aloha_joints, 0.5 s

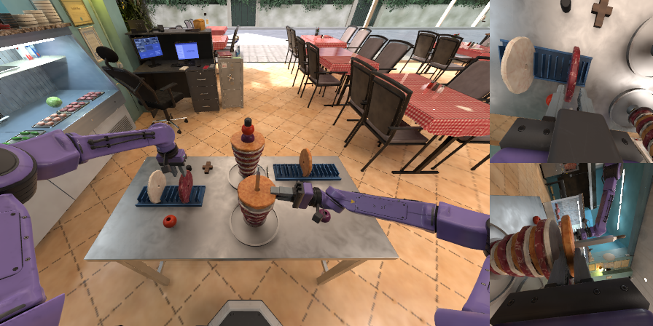R joints 99 62 49 108 44 -55 -33, 469 -101 238, 13 99 0, 0 0 100, 15. L joints 121 35 38 80 -39 -72 48, 602 282 195, 8 0 -100, 1 -100 0, 29. Torso joints 782. Base. Head 0 45. Camera 132 0 721, 71 0 -70, 0 -100 0
[2.115, 0.615, 0.669, 1.405, -0.685, -1.262, 0.838, 0.30, 1.721, 1.078, 0.864, 1.884, 0.775, -0.958, -0.573, 0.16, 0.782, 0.000, 0.000, 0.000, 0.002, 0.781]

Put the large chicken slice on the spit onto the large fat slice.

[2.116, 0.615, 0.668, 1.406, -0.685, -1.262, 0.838, 0.30, 1.696, 1.070, 0.868, 1.875, 0.786, -0.963, -0.596, 0.00, 0.782, 0.000, 0.000, 0.000, 0.003, 0.781]
